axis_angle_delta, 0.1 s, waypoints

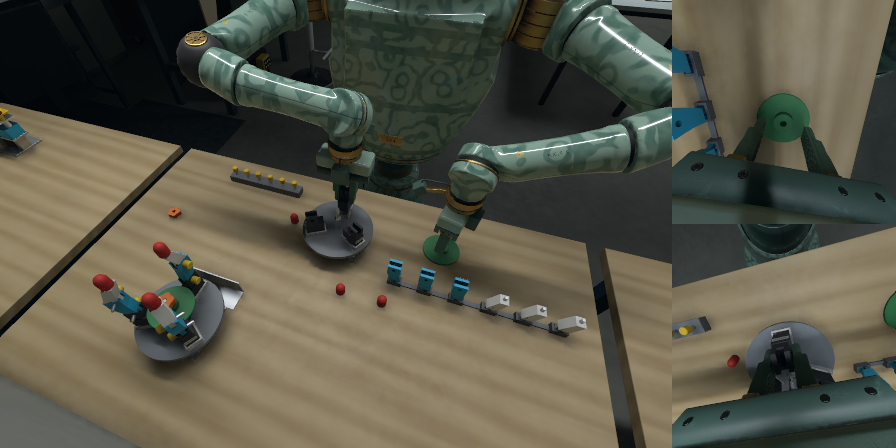R 363 -50 100, 0 0 -100, -1 100 0, 23. L 364 189 44, 0 0 -100, -97 24 0, 50. Base. Camera 825 109 615, -58 -23 -79, -35 94 -2

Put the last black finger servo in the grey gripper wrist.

right position: 0.0 0.0 -0.2; gripper: 0.0
left position: 0.0 0.0 -0.1
base: 0.0 0.1 0.0
